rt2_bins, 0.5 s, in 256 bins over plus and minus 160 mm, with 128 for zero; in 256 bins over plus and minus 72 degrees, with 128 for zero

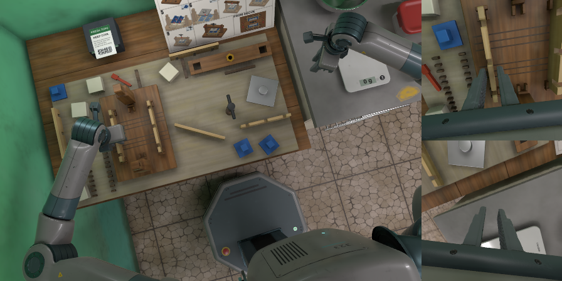R 594 -290 165, 0 -1 -100, 84 -54 0, 24. L 556 435 93, 0 0 -100, -6 -100 0, 22. Base. Camera 358 155 1199, 9 -3 -100, -30 -95 0

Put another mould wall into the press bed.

0 128 128 128 128 128 128 207 119 62 166 128 128 103 201 128 128 128
